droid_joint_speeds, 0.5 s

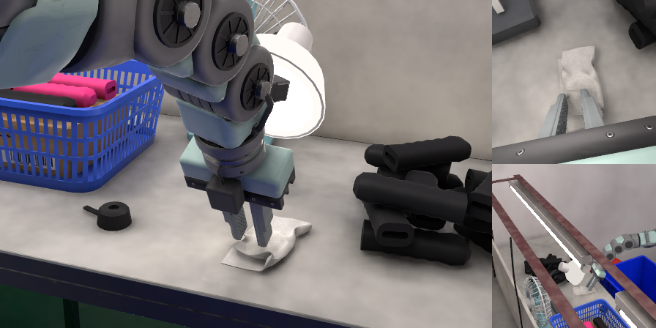R joints 6 3 23 18 53 -20 -13, 596 -290 30, 48 -7 -88, -15 -99 0, 22. Torso joints 371. Camera 48 -402 355, 90 20 -39, 25 -97 6

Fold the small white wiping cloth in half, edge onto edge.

[-0.02, 0.01, -0.02, -0.03, 0.00, 0.02, -0.06, 0.80, 0.000]
